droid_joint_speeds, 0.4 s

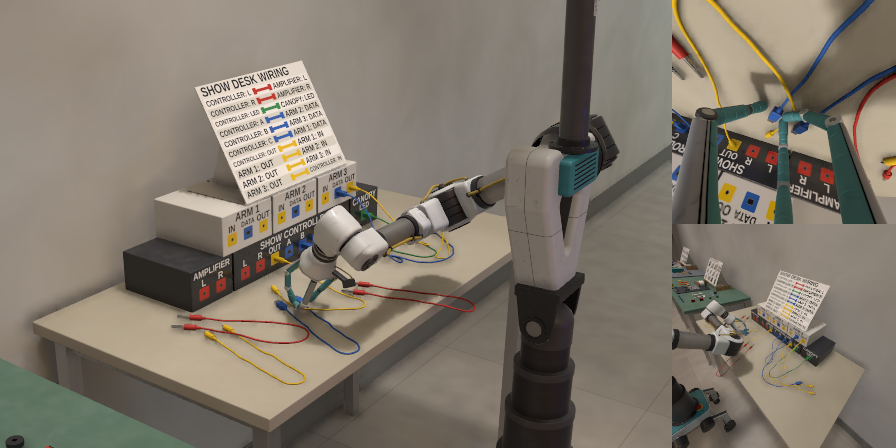R joints 59 10 -88 103 23 -106 18, 585 57 12, 54 -22 -81, 38 93 0, 19, tips 0 -35 200, 2 3 197, -8 3 200. Torso joints 352. Base. Camera -625 1613 940, 54 -76 -35, -81 -58 1

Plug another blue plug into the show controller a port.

[0.00, 0.00, 0.00, 0.00, 0.00, 0.00, 0.00, 0.99, 0.000, 0.012, 0.000, -0.008, -0.005, 0.001, 0.009, -0.004, 0.002, 0.000, 0.000, 0.000, 0.000]
